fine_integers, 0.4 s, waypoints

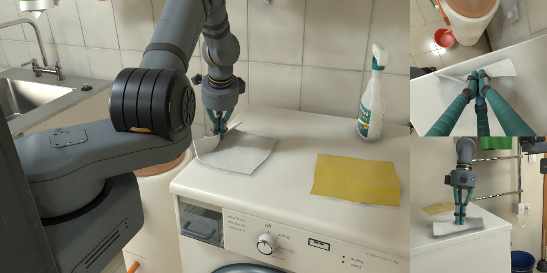R 660 37 909, 26 19 -95, 86 40 31, 5. Camera -243 -425 1443, 77 43 -47, 46 -88 -6
65955,3745,90869,16006,25273,4567,476

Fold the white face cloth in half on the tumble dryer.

66002,1192,91412,16754,25472,9162,0
